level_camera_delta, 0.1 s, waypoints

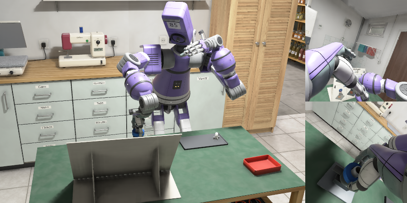R -57 726 1371, 1 100 0, -35 0 94, 52, tips 15 12 124, 24 80 125, 6 79 125, -10 41 58. L 159 363 1502, -87 41 -28, -8 44 90, 96, tips 15 12 123, 21 -106 124, 4 -106 125, -13 -107 122. Base. Camera 1650, 1 38 92, 100 -2 0

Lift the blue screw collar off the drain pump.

R498500500499470501486t500514498i499495499m501494498r500500499 L499500500500500500500 B500500500
